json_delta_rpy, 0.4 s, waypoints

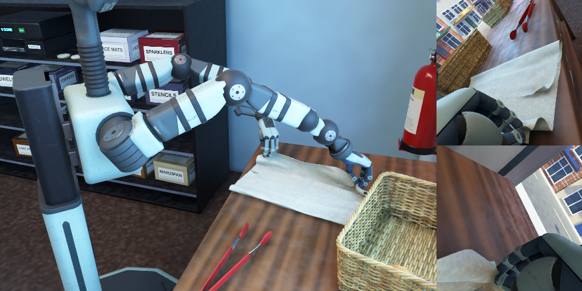R 691 -364 40, 4 -8 -100, 93 -35 7, 0, tips 13 38 103, 18 48 105, 4 47 104, -10 44 102. L 544 -89 41, -10 -9 -99, 14 99 -10, 0, tips 13 -35 103, 18 -47 105, 3 -46 105, -11 -42 102. Camera -61 -1083 673, 36 81 -46, 91 -42 -4

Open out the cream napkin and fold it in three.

{"right": {"position": {"x": -0.9, "y": 0.3, "z": -0.2}, "rotation": {"roll": 0.0, "pitch": 0.2, "yaw": 0.0}, "thumb": {"thumb_x": 1.0, "thumb_y": 5.7, "thumb_z": -2.2}, "index": {"index_x": -0.7, "index_y": -6.1, "index_z": -2.1}, "middle": {"middle_x": 0.0, "middle_y": 0.1, "middle_z": -0.1}, "ring": {"ring_x": 0.0, "ring_y": -0.1, "ring_z": 0.0}}, "left": {"position": {"x": -0.5, "y": -0.5, "z": -0.1}, "rotation": {"roll": -0.4, "pitch": 0.3, "yaw": -0.2}, "thumb": {"thumb_x": 0.9, "thumb_y": -6.6, "thumb_z": -2.2}, "index": {"index_x": -0.7, "index_y": 4.6, "index_z": -1.4}, "middle": {"middle_x": 0.2, "middle_y": 1.2, "middle_z": -1.4}, "ring": {"ring_x": 0.0, "ring_y": -0.7, "ring_z": 0.0}}}
